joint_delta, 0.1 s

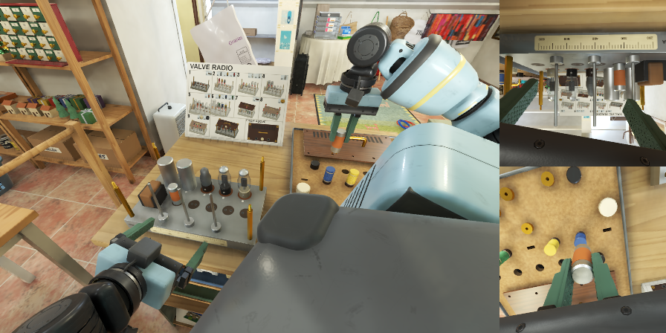R joints -53 66 103 116 97 -112 68, 237 -583 1036, 0 0 -100, 91 41 0, 24. L joints 108 14 -99 117 -156 40 -129, 411 -170 954, 33 -83 -45, 94 26 20, 110. Torso joints 407. Base. Head -55 40. Camera 162 -70 1323, 44 -63 -64, -82 -57 0

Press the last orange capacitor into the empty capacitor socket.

R505582495496513505582494 L500500500500500499500500 B500500500 E500500
